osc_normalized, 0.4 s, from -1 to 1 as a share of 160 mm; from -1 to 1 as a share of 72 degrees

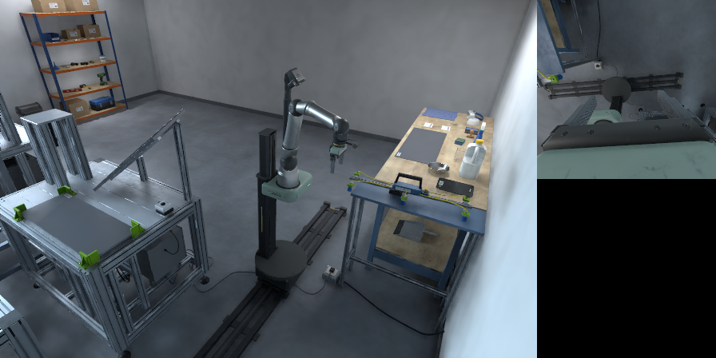R 426 -179 358, 0 0 -100, 0 -100 0, 110. Base. Camera 926 -1626 1144, -47 73 -50, 84 54 0

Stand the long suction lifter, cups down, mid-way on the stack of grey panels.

[0.059, 0.128, -0.019, -0.002, -0.010, 0.000, -0.40, 0.000, 0.000, 0.000]
